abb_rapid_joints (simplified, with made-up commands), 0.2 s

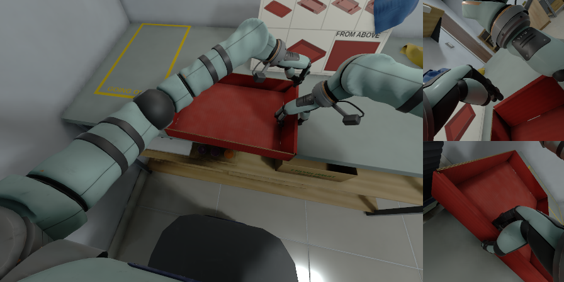R joints 80 64 -69 102 120 -68 -19, 515 -145 801, 0 -12 -99, 5 99 -12, 23, tips 13 25 103, 17 60 105, 3 60 104. L joints 82 13 -39 57 103 -64 -24, 617 -144 868, 6 -36 -93, -15 92 -37, 0, tips 11 -48 99, 17 -33 101, 2 -42 105. Torso joints 146. Base. Head 12 48. Camera 200 15 1235, 44 14 -89, 20 -98 -5
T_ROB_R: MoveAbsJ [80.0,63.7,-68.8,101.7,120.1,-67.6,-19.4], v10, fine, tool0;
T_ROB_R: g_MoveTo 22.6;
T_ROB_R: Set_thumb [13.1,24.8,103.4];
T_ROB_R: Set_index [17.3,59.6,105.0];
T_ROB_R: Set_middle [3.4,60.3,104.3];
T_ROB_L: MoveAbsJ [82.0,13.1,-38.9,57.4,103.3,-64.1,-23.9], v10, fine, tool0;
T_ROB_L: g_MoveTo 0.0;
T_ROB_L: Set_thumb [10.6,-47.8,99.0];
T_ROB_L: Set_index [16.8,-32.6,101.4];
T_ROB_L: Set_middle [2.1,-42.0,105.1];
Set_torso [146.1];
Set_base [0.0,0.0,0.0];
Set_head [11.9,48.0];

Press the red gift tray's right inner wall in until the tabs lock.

T_ROB_R: MoveAbsJ [80.0,63.7,-68.8,101.6,120.0,-67.6,-19.4], v10, fine, tool0;
T_ROB_R: g_MoveTo 6.7;
T_ROB_R: Set_thumb [14.1,39.5,98.9];
T_ROB_R: Set_index [17.3,48.9,102.5];
T_ROB_R: Set_middle [3.3,55.6,103.3];
T_ROB_L: Set_thumb [16.6,-67.1,85.5];
T_ROB_L: Set_index [14.7,-19.4,92.7];
T_ROB_L: Set_middle [4.3,-30.0,98.1];
Set_base [0.1,0.0,0.0];
Set_head [11.7,48.0];
